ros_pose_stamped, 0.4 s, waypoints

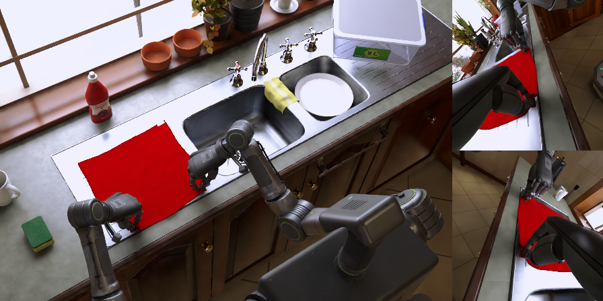R 625 8 175, 1 2 -100, 32 95 2, 0, tips 18 55 146, 19 73 149, 8 53 77, -11 49 68, -25 48 62. L 620 270 176, 0 -2 -100, -29 96 -2, 0, tips 18 -55 146, 19 -73 149, 8 -52 81, -11 -48 71, -25 -48 65. Camera -178 517 1675, 47 -35 -81, -56 -83 4
right_pose: {position: {x: 0.6249, y: 0.0081, z: 0.1755}, orientation: {x: 0.164, y: 0.986, z: 0.012, w: 0.002}}
right_gripper: {position: 0.0000}
right_thumb: {thumb_x: 0.0181, thumb_y: 0.0554, thumb_z: 0.1465}
right_index: {index_x: 0.0186, index_y: 0.0729, index_z: 0.1490}
right_middle: {middle_x: 0.0081, middle_y: 0.0528, middle_z: 0.0768}
right_ring: {ring_x: -0.0114, ring_y: 0.0489, ring_z: 0.0685}
right_little: {little_x: -0.0255, little_y: 0.0483, little_z: 0.0616}
left_pose: {position: {x: 0.6196, y: 0.2699, z: 0.1758}, orientation: {x: 0.146, y: -0.989, z: 0.012, w: 0.001}}
left_gripper: {position: 0.0000}
left_thumb: {thumb_x: 0.0184, thumb_y: -0.0551, thumb_z: 0.1464}
left_index: {index_x: 0.0186, index_y: -0.0727, index_z: 0.1488}
left_middle: {middle_x: 0.0075, middle_y: -0.0524, middle_z: 0.0808}
left_ring: {ring_x: -0.0114, ring_y: -0.0481, ring_z: 0.0715}
left_little: {little_x: -0.0248, little_y: -0.0477, little_z: 0.0645}

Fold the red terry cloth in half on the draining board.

right_pose: {position: {x: 0.6271, y: 0.0063, z: 0.1755}, orientation: {x: 0.164, y: 0.986, z: 0.011, w: 0.002}}
right_thumb: {thumb_x: 0.0228, thumb_y: 0.0879, thumb_z: 0.1287}
right_index: {index_x: 0.0253, index_y: 0.0365, index_z: 0.1312}
right_middle: {middle_x: 0.0080, middle_y: 0.0538, middle_z: 0.0750}
right_ring: {ring_x: -0.0124, ring_y: 0.0512, ring_z: 0.0668}
right_little: {little_x: -0.0257, little_y: 0.0497, little_z: 0.0601}
left_pose: {position: {x: 0.6212, y: 0.2722, z: 0.1765}, orientation: {x: 0.146, y: -0.989, z: 0.013, w: 0.001}}
left_gripper: {position: 0.0001}
left_thumb: {thumb_x: 0.0223, thumb_y: -0.0872, thumb_z: 0.1281}
left_index: {index_x: 0.0254, index_y: -0.0370, index_z: 0.1314}
left_middle: {middle_x: 0.0076, middle_y: -0.0535, middle_z: 0.0751}
left_ring: {ring_x: -0.0124, ring_y: -0.0494, ring_z: 0.0675}
left_little: {little_x: -0.0252, little_y: -0.0489, little_z: 0.0616}
